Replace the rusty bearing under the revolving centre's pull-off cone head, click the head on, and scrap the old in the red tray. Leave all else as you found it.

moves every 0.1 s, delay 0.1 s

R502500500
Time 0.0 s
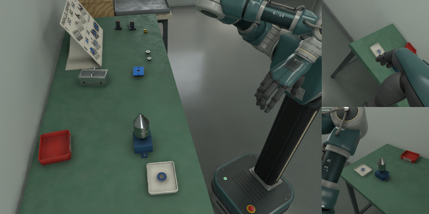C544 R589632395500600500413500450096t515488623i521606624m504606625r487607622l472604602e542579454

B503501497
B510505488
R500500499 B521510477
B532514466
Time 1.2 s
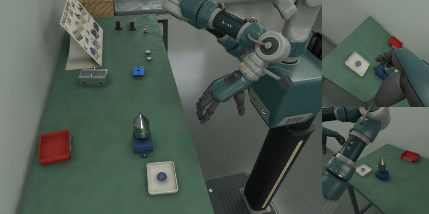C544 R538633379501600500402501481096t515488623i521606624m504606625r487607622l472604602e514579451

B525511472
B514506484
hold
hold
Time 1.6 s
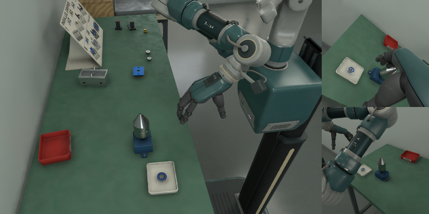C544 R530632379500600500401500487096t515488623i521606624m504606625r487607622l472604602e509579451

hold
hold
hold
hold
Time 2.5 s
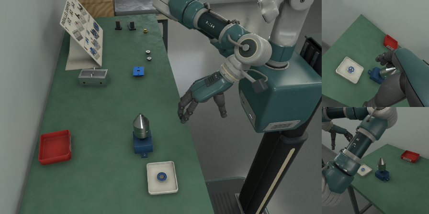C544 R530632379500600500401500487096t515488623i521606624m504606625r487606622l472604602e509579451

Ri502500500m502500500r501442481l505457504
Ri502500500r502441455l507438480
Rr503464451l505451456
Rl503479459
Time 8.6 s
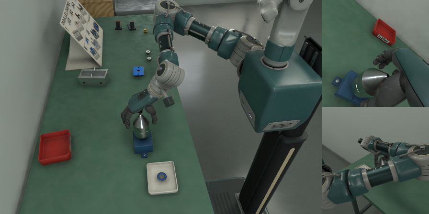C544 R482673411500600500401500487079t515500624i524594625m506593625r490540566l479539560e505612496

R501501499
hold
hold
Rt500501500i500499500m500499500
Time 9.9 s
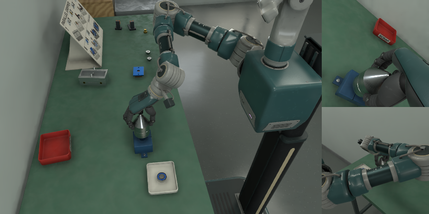C544 R482674411500600500401500487050t516515624i523579625m506580625r490540563l479539557e505612496

Rt502533492i499483497m500483496r500500497l500500498
Rt501529494i499485498m500485497r500500497l500500498
Rt501525495i498488498m500488497r500500497l500500498
Rt500521496i499490499m500489498l500501498
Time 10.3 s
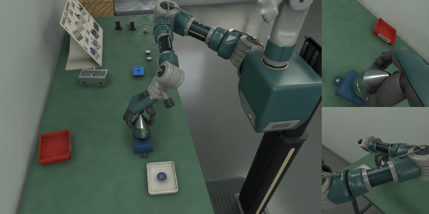C544 R482674411500600500401500487050t516514624i524579625m506579625r491540560l479540554e505612496

Rt501533492i498484498m500484496r499501498
Rt502539488i498481496m500481494l500501499
Rt502541488i498479496m500479494r500501499l500501499
Rr500501499l500501499
R501499500l500501499
R501498500e502496501
R501497499t502541487r500502499
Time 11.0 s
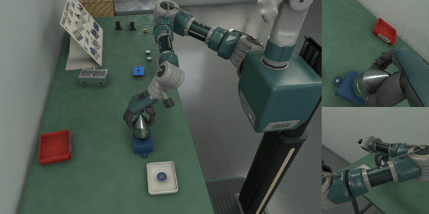C544 R482674411500600500401500487049t516514625i524578625m507578625r490541557l478542551e505612496

R502495499
R502493499
R502492499
R502491499
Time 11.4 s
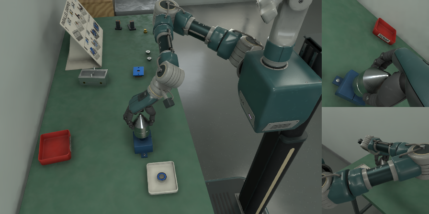C544 R482674411500600500401500487049t516515624i524578626m507579626r490543556l478542551e505611496

R502489499
R502488499
R501493499
R500494500
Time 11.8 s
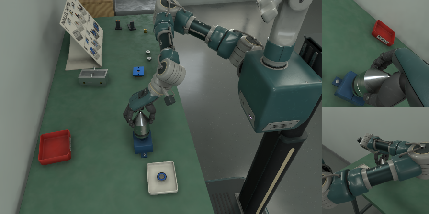C544 R482670410500600500401500487048t516516624i525577626m507580626r490543556l478542551e506610497

R501493501
R501492501
R501492501
R501490501
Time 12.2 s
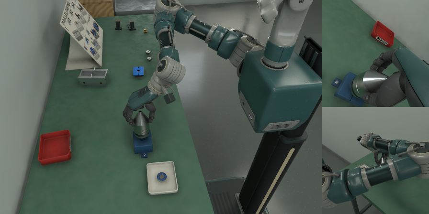C544 R482668410500600500401500487048t517516624i525577626m507580626r490543556l478542551e506609497

R501488501
R501487501
R501486501
R502486499
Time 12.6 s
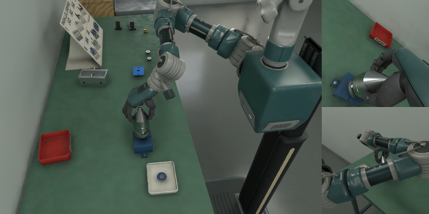C544 R482664411500600500401500487048t515516624i525576626m507580626r490543556l478542551e508607498

R503484498
R502484498
R501486499
R501489499e503494501
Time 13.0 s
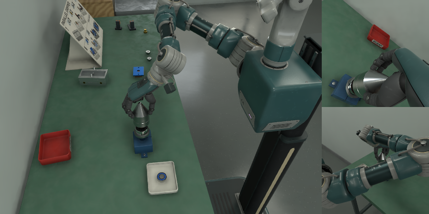C544 R482659411500600500401500487048t515516624i525576626m507580626r490543556l478542551e508604498

R502491499
R502493499t504540488m499477493
hold
hold
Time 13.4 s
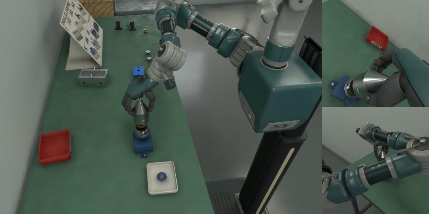C544 R482656411500600500401500487047t516516624i524576626m506579626r490543556l478542551e509603498

R501496499
R501493499
R501489499
R502487500
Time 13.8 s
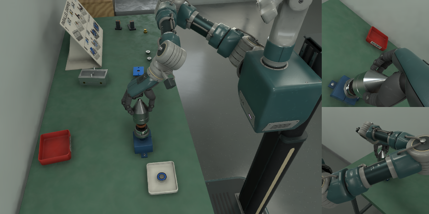C544 R482655411500600500401500487047t516516624i524576626m506579626r490543556l478542551e509602498

R500486501
R498486502
R495487505501500500500
R492490508502500500500
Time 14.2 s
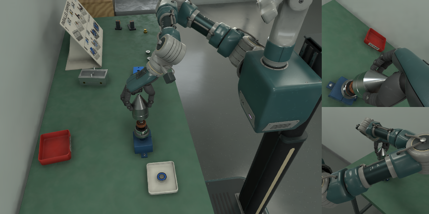C544 R481649412500600500401500487047t517516624i524576626m506579626r490543556l478542551e511601499

R488494512503500501500e505500509
R485498515503500501500t502540488
R483500517503500501500
R483501518503500500500
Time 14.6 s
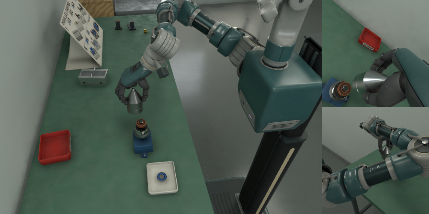C544 R474649419499600504401500487047t517516625i524576626m506579626r490543556l478542551e513602503

R483501518503500501500
R483501517503500501500e505504509
R485504515503500501500
R487507513503500501500
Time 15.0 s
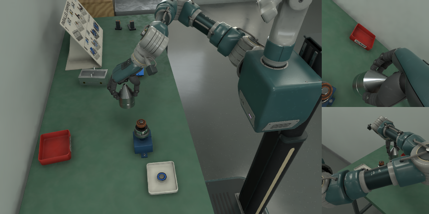C544 R466651427499600508401500487047t517516625i524576626m506579626r490543556l478542551e515604507

R492513510t501540487
R494517508
R495519506
R495520506e501509505
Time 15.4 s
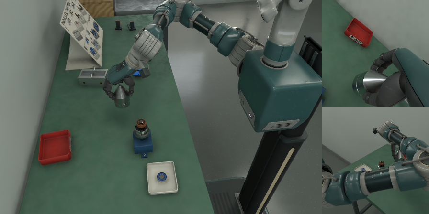C544 R463658431499600510401500487047t516516625i524576626m506580626r490543556l478542551e515609509

R495520506
R497521506
R498521504
R498522502
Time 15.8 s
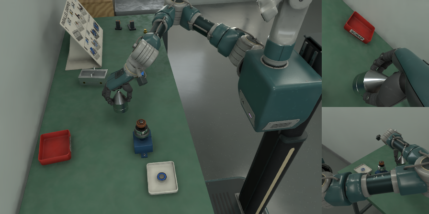C544 R460669434499600510401500487047t515516625i524576626m506580626r490543556l478542551e515613511

R498523500
R499524500e498509500
R500522500
R501519499
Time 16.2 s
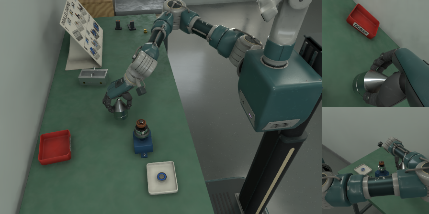C544 R459679435499599510401500487047t515516625i524576626m506580626r490543556l478542551e514618511

R501517498
R501515498
R501512499
R501509499
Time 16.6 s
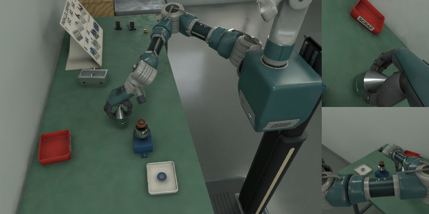C544 R459688435499599510401500487047t515516625i524576626m506580626r490543556l478542551e513622510

R501505499
R501503499
R501501499
hold
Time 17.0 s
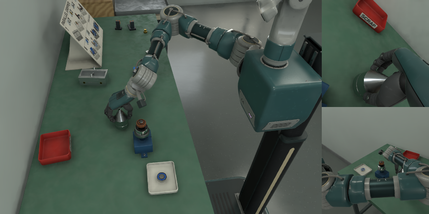C544 R459691435499600510401500487047t515516625i524576626m506580626r490543556l478542551e512623510

hold
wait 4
R501496500
hold
R502497499
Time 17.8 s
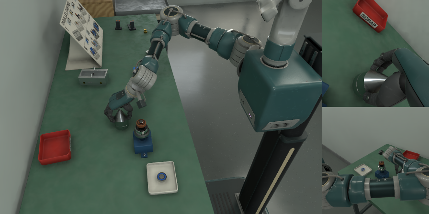C544 R459691435499600510401500487047t515516625i524576626m506580626r490543556l478542551e513623510

hold
hold
R501499499
R501501500
R501501500e500498499
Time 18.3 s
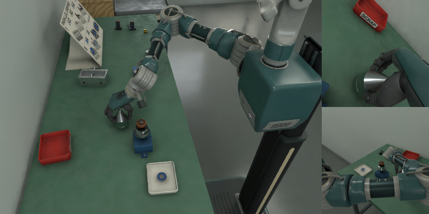C544 R459692435499600510401500487047t515516625i524576626m506580626r490543556l478542551e512624510

hold
hold
hold
R501498499
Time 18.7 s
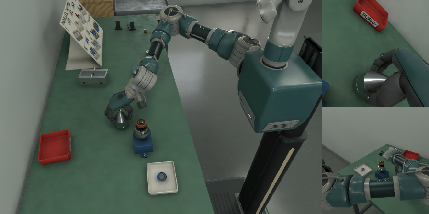C544 R459692435499599510401500487047t515516625i524576626m506580626r490543556l478542551e512623510

hold
hold
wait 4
R501500499t501521496i498491498m500488497
Rt499500500i500499500m500499500
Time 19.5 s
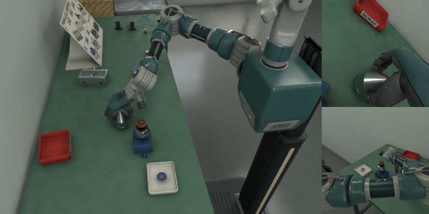C544 R459692435499599510401500487047t515516625i524576626m506580626r490543556l478542551e512623510

Rt500499500i500501500m500501500
R502500500t500499500i500502500m500502500
Rt500499500i500502500m500502500
Rt500498500i500502500m500502500
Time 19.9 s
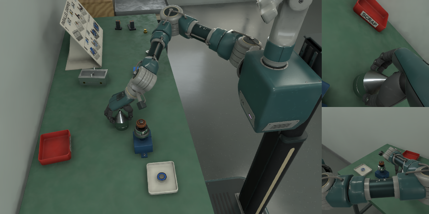C544 R459692435498599510401500487053t515513625i524579626m506582626r490543556l478542551e512623510

Rt500493500i500508500m500507500r500499504l501498502
Rt500489499i499512499m500511499l501498503
Rt500488499i499514499m501513499r500498507l500498506
Rt500492500i500508500m501507499
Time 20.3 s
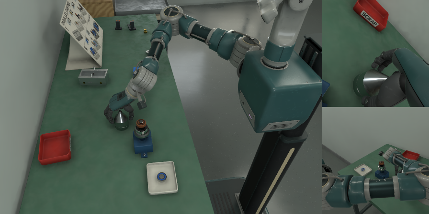C544 R459693435499599510401500487071t515505624i524589625m506591626r490542560l479540554e512623510

Rm500502500r500501503l500499503
R501499499m500498500r500500502l500500502
Rr500500502
Rt500501500m500499500r500499502l501500502
hold
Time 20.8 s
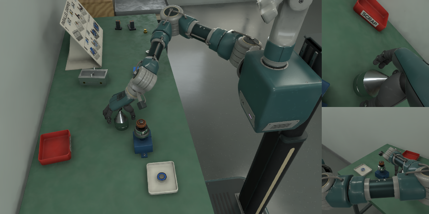C544 R459693435499599510401500487080t515499625i524594625m506594625r490541566l479539559e512623510

hold
R501494499
R501487499
R501480499
R501474498
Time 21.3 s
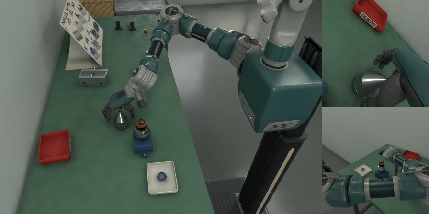C544 R459689435498599510401500487080t515500625i524594625m506594625r490541566l479539560e513621510

R501468498499500499500
R503463498497500499500e507484505
R506459497496500500500
R508458495495500500500
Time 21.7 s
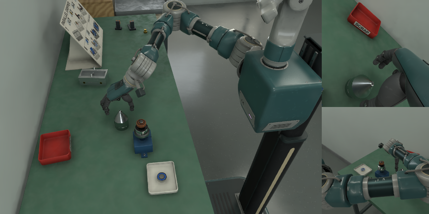C544 R460672434499600506401500487080t515500625i524594625m506594625r490541566l479539560e516615512

R510463493495500499500
R512470491496500499500
R518481484e499489496
R523491476
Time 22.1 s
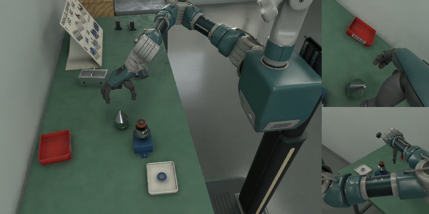C544 R465660430500600500401500487080t515500625i524594625m506594625r490541566l479539560e517610512

R526497471
R528500471
R528501471
R527502472e488491479
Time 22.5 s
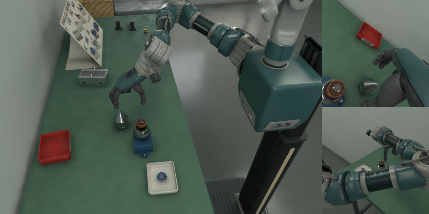C544 R476659418500600500401500487080t515500625i524594625m506594625r490541566l479539560e511607504

R521506478
R513510485
R506513492
R502513497
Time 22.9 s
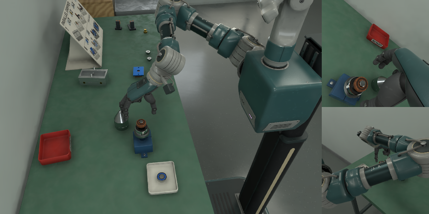C544 R482662411500600501401500487080t515500625i524594625m506594625r490541566l479539560e507606497

R502508499
hold
hold
hold
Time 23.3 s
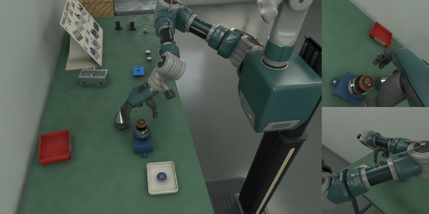C544 R482665411500600500401500487080t515500625i524594625m506594625r490541566l479539560e507607497

hold
R500499499
hold
hold
hold
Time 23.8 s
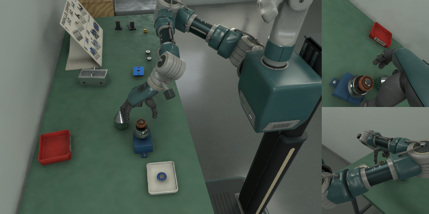C544 R482665411500600500401500487080t515500625i524594625m506594625r490541566l479539560e507607497

R501502499t500505500i500495500m500494500
R501505499t500511500i500489500m500489500
R501508499t500511500i500488500m500488500
R502509499t500505500i499498500m500498500
R501510499t500517499i499493500m500492499r500500498l500500498
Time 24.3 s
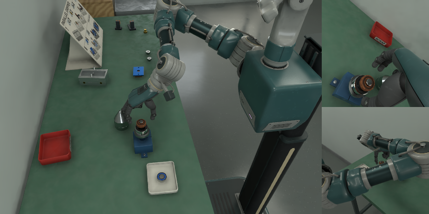C544 R482668411500600500401500487058t515510625i524583626m506583625r490541566l479539560e506609497

R500510499t500502500i500498500m500498500r500499500l499500500
R500509499t500508499i500493499m500494499r500500499l500500499
R501506498t500494500i500501500m500502500r500500501l500500501
R502503498
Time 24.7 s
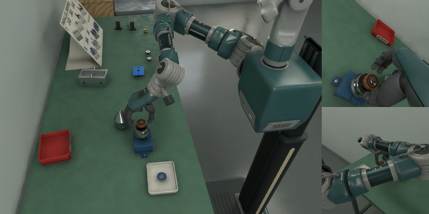C544 R482672411500600500401500487047t515517624i524579625m506579625r490540565l479539559e505611496

hold
hold
hold
Rt500503500i500497500m500498500
Rt500509500i500492500m500492500
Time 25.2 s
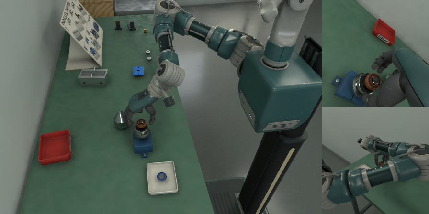C544 R482672411500600500401500487053t515513624i523581626m506581625r490540566l479539559e505611496

Rt500512500i500488500m500489500
Rt500511500i500488500m500489500
Rt500510500i500487500m500489500
Ri500494500m500490500
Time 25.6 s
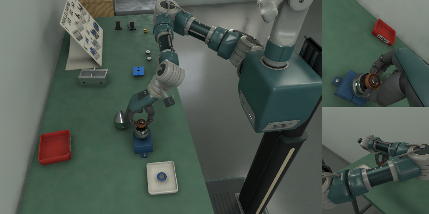C544 R482672411500600500401500487029t515524625i524567626m506568626r490540566l479539559e505611496

Rt501512497i499494498m500496498r500500499l500500499
Rt502527491i498488495m499491495r500500497l501500497
Rt504537484i498482493m499485492
Rr500500497l501501497
Rt504536485i497479493m500481493r500500497l501500497
